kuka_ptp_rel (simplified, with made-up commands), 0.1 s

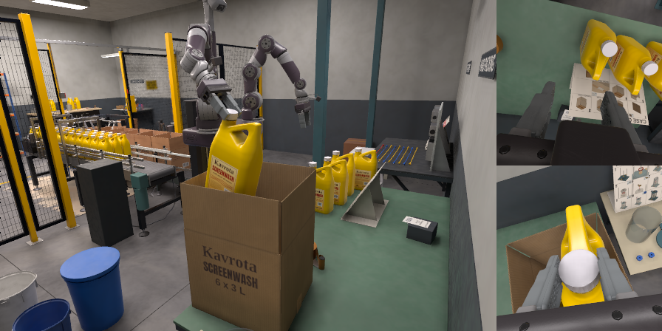R joints 55 13 7 100 54 41 95, 433 -515 704, 70 -7 -72, -10 -99 -1, 44. L joints 22 0 21 126 0 25 159, 340 297 547, 14 6 -99, -1 100 6, 60. Torso joints 977. Base. Camera 975 -1238 806, -53 80 -29, 83 55 -3

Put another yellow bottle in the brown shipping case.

R: PTP_REL {A1 0.43, A2 2.71, A3 0.53, A4 -1.58, A5 -2.03, A6 1.00, A7 -1.86}
R: GRIP(34.3)
L: PTP_REL {A1 0.19, A2 -0.02, A3 0.01, A4 0.04, A5 0.15, A6 -0.03, A7 -0.32}
